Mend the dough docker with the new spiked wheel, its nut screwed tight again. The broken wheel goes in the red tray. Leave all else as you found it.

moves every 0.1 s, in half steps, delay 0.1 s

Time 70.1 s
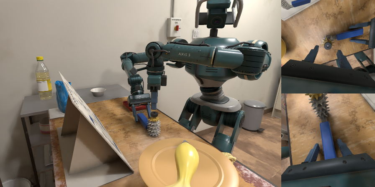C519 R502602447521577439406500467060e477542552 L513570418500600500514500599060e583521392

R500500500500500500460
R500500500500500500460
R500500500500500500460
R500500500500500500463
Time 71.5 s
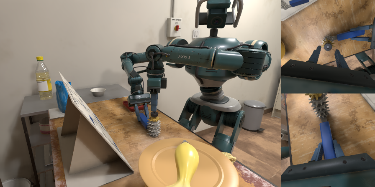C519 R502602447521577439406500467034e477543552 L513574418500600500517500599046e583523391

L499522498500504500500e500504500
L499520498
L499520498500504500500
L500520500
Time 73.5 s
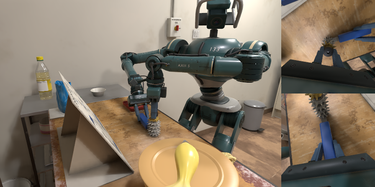C519 R502602447521577439406500467034e477543553 L513582418500600500521500598028e583526391

L501500502500486500500
L501500502500478500500
L500500500500470500500
L500500500500460500500
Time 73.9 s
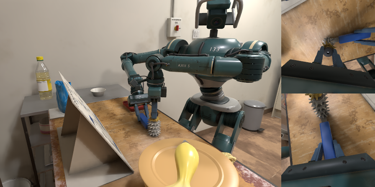C519 R503602447521577439406500467034e477543553 L513582418500600500507500600027e583526391

L500502500500450500500
L500502500500438500500e498494501
L500500500500428500500
L500500500500416500500
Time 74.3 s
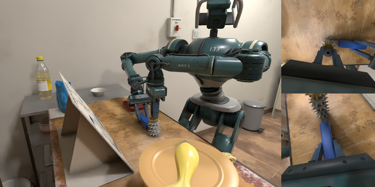C519 R503602447521577439406500467034e477543552 L513582418500600500466500594027e583526391

L500500500500406500500e498496501
L500500500500400500500
L500500500500396500500
L500500500500394500500e498494501
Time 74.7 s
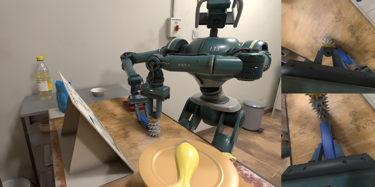C519 R503602447521577439406500467034e477543552 L513581418500600500413500549027e583525391

L501502502500392500500
L501502502500392500500
L500502500500392500500e499492503
R500500500e498498501 L498502501500392500500
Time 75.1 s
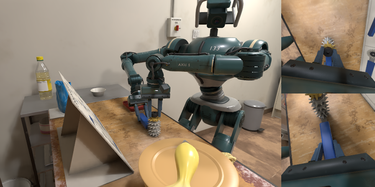C519 R503602447521577439406500467034e477543553 L513581418500600500403500474027e583524391

L498502501500392500500
L500502500500392500500
L500502500500394500500
L500502500500392500500
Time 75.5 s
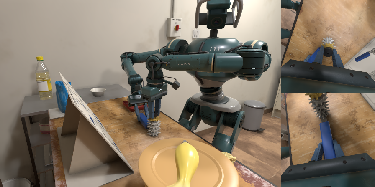C519 R502602447521577439406500467034e477542552 L512581418500600500448500414027e583523392

L500500500500392500500e499490503
L500500500500392500500
L500500500500392500500
L499500498500392500500
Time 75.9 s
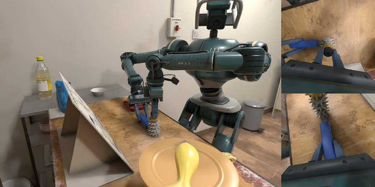C519 R502602447521577439406500467034e477543553 L513581418500600500523500403027e583522392

L499500498500392500500e498490501
L500500500500392500500
L500500500500392500500
L500500500500392500500e501490502
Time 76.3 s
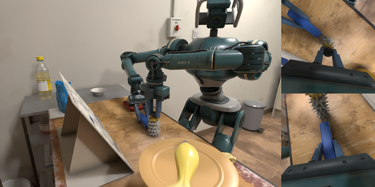C519 R503602447521577439406500467034e477542552 L513581417500600500584500446027e583520392

L500500500500392500500
L500500500500396500500
L500500500500402500500e501490502
L500500500500412500500
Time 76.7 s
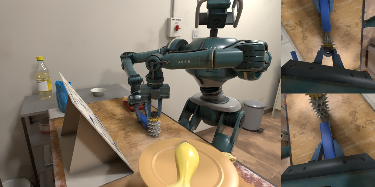C519 R503602447521577439406500467034e477542552 L513581417500600500599500517027e583518392

L500500500500420500500
L500500500500434500500
L500500500500442500500e501490502
L500500500500454500500
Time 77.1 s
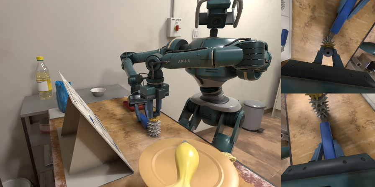C519 R503602447521577439406500467034e477542552 L513581418500600500578500563027e583517393

L500500500500464500500
L500500500500474500500
L500500500500482500500
L500500500500490500500
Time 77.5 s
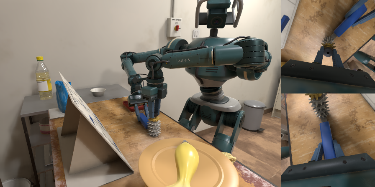C519 R503602447521577439406500467034e477542552 L513581418500600500563500577027e583516393

hold
hold
L500500500500500500514
L500500500500500500513
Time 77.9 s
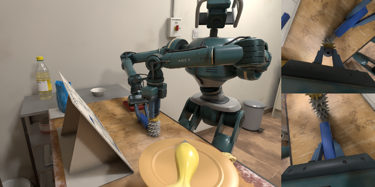C519 R503602447521577439406500467034e477542552 L513581418500600500562500579032e583516393

hold
hold
hold
L500500500500506500500
L500500500500514500500
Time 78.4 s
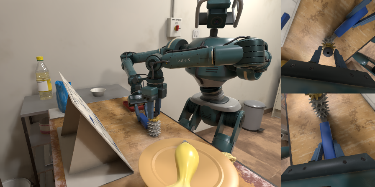C519 R503602447521577439406500467034e477542552 L513581418500600500562500579040e583516393

L502500499500526500500
L502500499500538500500
L501500502500552500500
L501502502500566500500e500504500
